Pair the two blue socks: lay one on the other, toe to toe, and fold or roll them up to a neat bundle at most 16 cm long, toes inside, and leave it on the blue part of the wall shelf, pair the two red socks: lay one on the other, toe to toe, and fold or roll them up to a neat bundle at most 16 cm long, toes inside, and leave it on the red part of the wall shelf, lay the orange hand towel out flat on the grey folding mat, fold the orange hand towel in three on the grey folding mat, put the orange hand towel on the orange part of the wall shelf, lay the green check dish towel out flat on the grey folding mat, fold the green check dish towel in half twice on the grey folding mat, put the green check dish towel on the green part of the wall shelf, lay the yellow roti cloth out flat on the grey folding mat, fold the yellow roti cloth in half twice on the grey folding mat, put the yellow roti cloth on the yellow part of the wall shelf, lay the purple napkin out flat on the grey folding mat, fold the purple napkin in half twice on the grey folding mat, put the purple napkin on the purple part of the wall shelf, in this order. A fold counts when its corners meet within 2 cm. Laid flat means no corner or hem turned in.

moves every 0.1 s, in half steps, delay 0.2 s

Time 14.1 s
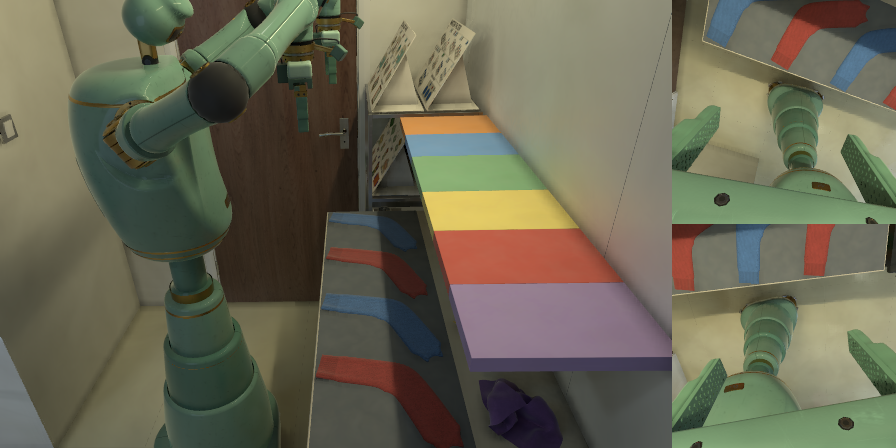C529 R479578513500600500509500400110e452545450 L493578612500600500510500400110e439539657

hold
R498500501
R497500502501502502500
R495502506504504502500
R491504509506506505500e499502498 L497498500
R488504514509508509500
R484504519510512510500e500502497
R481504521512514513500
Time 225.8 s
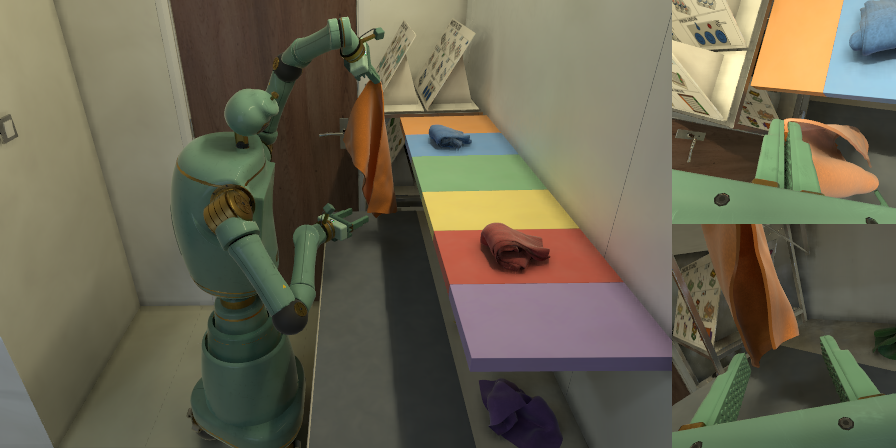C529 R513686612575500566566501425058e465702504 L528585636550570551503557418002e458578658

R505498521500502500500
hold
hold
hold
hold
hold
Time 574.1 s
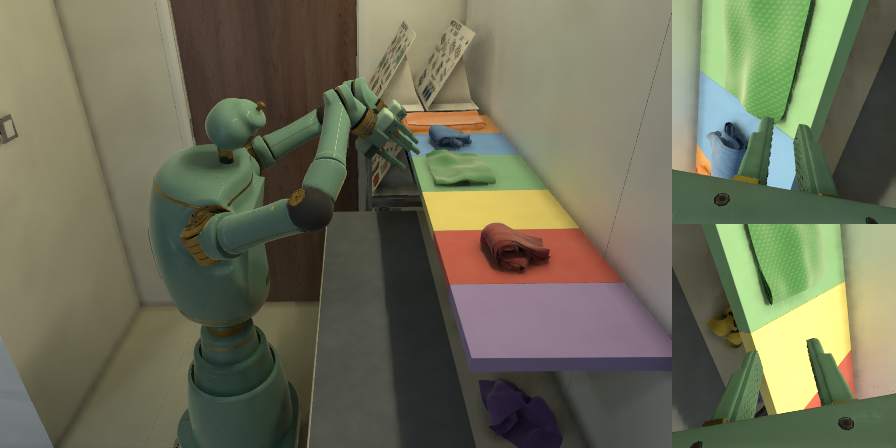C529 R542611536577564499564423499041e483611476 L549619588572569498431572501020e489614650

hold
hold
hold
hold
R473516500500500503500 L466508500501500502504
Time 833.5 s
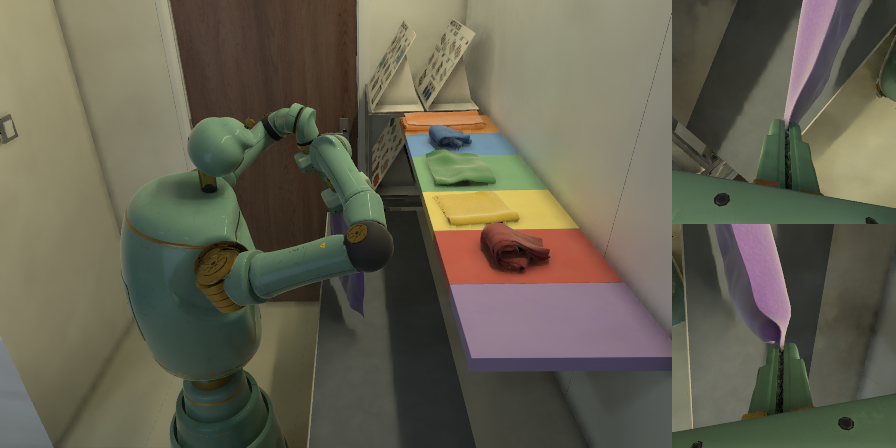C529 R511647517532594510589466530002e509614443 L491647577532594511411534470002e446619633

B458500450
B449500440
B445500436
B446500437
B452500443
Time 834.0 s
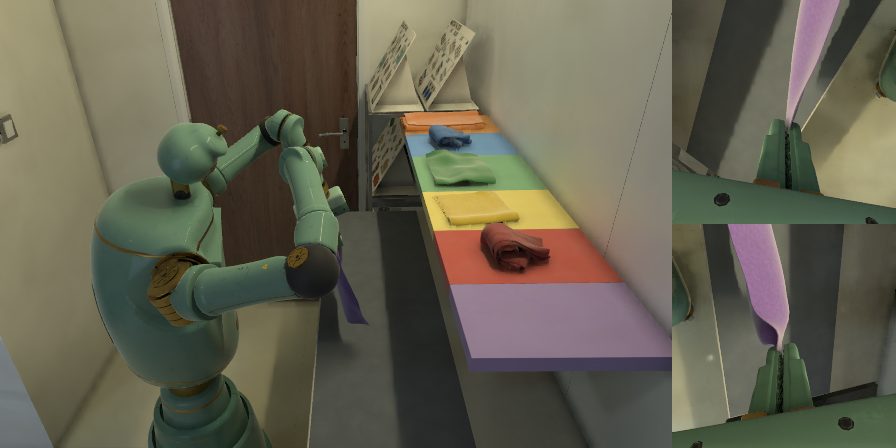C529 R490647492534594505593466515002e471614417 L481647555534594505407534485002e445618616

B461499454
B473499469
B488500486
hold
hold
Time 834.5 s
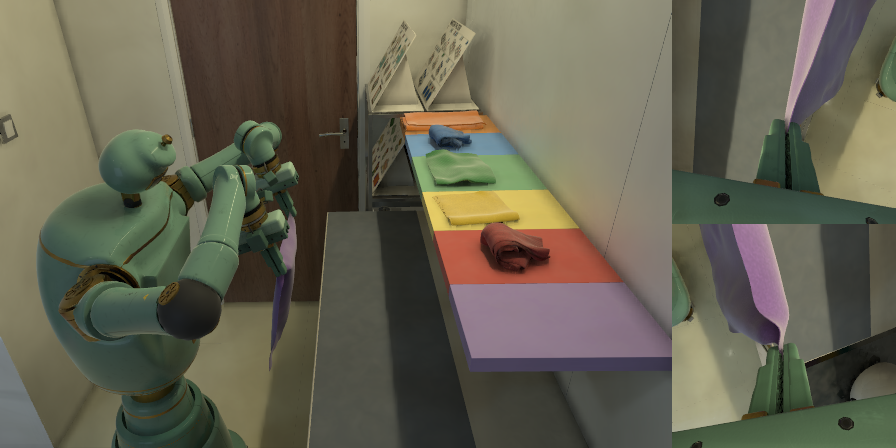C529 R464647470535594499594465498002e439614402 L466646534534594500406534501002e443618603

hold
hold
hold
hold
hold
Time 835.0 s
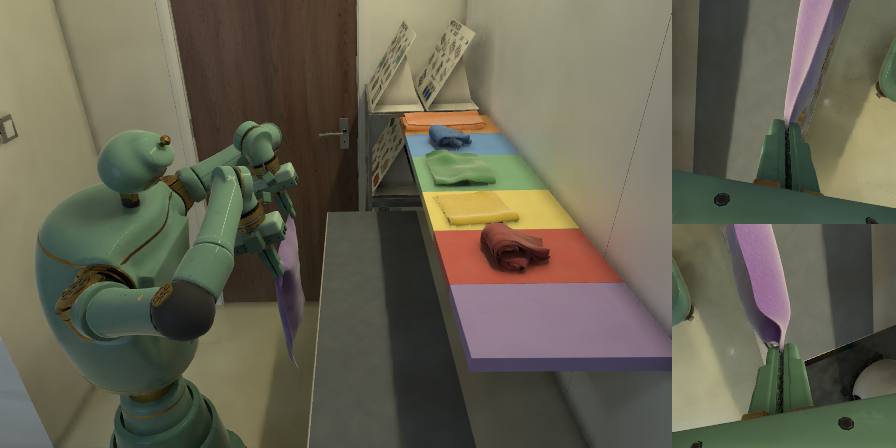C529 R465647471534594499594466498002e439614402 L466646534534594499406534501002e443618603

hold
hold
hold
hold
hold
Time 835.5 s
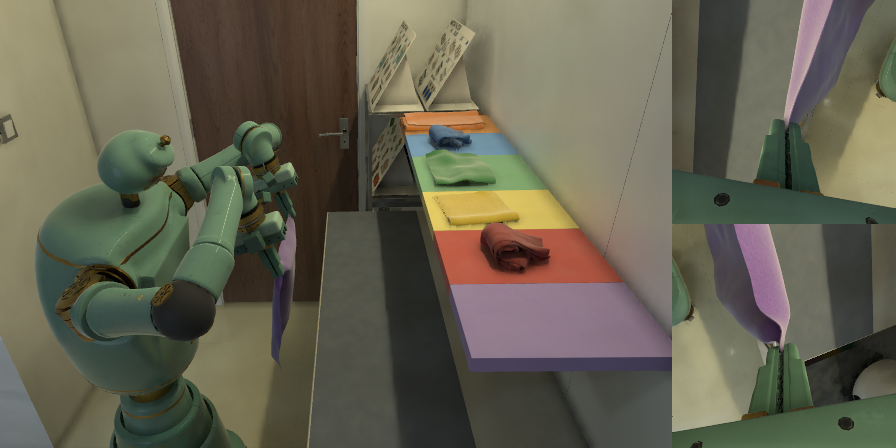C529 R465647471534594499594466498002e439614402 L467647534534594499406534501002e443619603

hold
hold
hold
hold
hold
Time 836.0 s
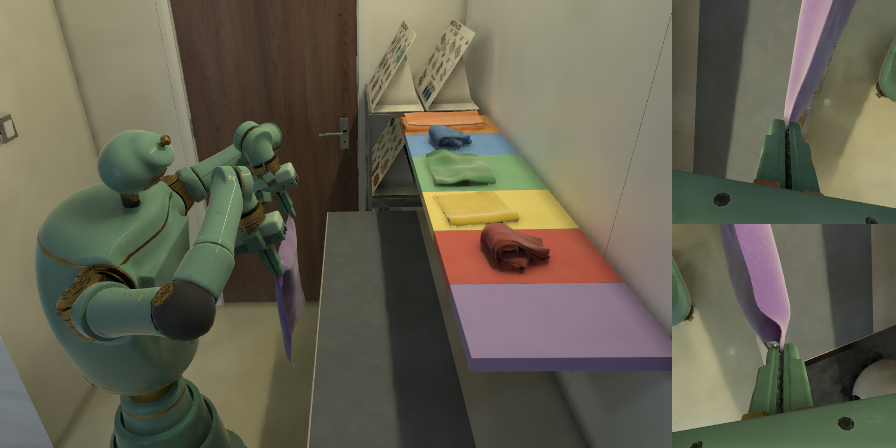C529 R465647471534594499594466498002e439614402 L467647534534594499406534501002e443619603

hold
hold
hold
hold
hold
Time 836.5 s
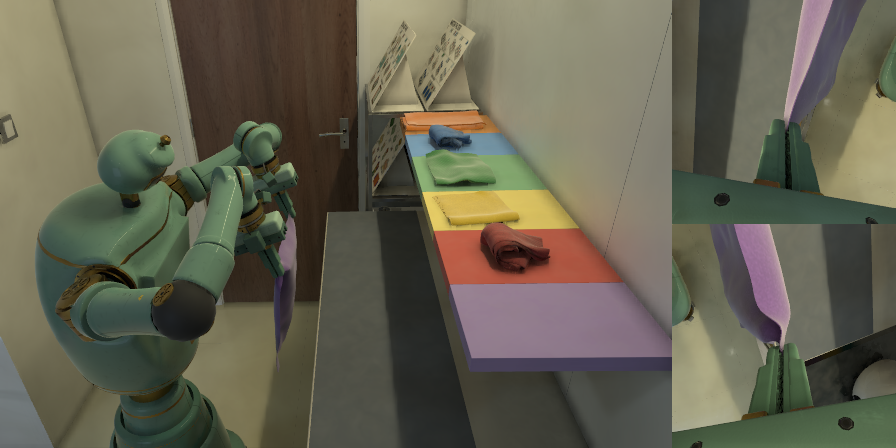C529 R465647471534594499594466498002e439614402 L467647534534594499406534501002e443619603

hold
hold
hold
hold
hold
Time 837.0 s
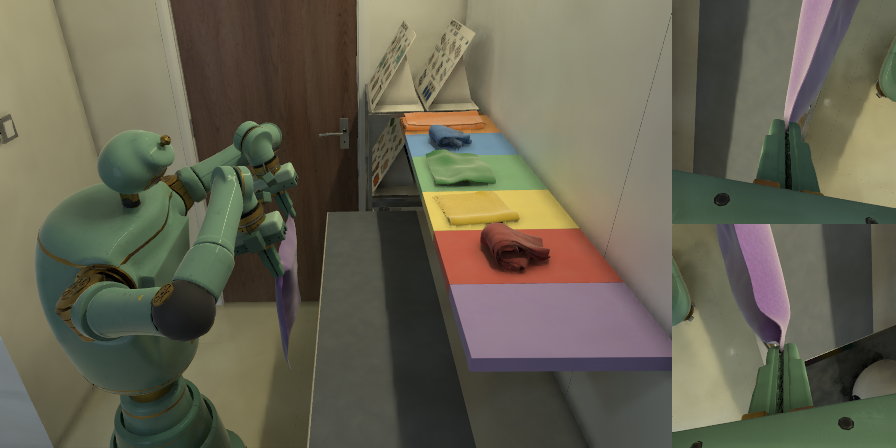C529 R465647471534594499594466498002e439614402 L467647534534594499406534501002e443619603

hold
hold
hold
hold
R497518500 L498520501
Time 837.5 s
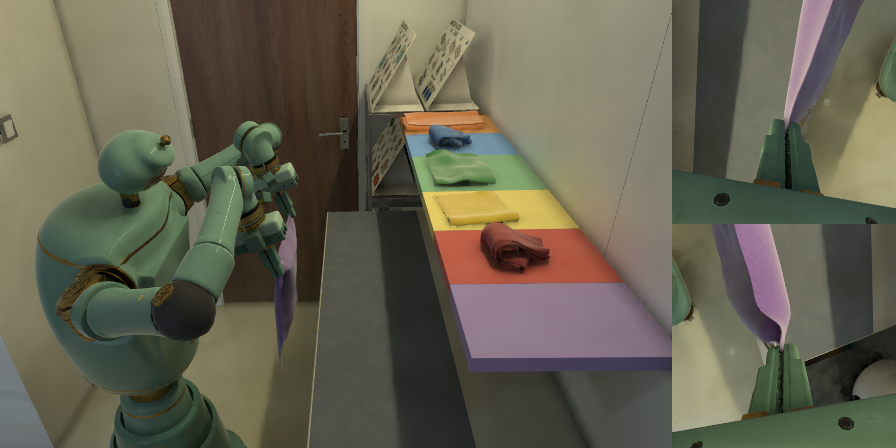C529 R465647471534594499594466498002e439614402 L467647534534594499406534501002e443619603

R496536501 L498540501
R497544500 L498546501
R497544500 L498544501
R497546500502500499500 L496546501
R497546500 L496546501
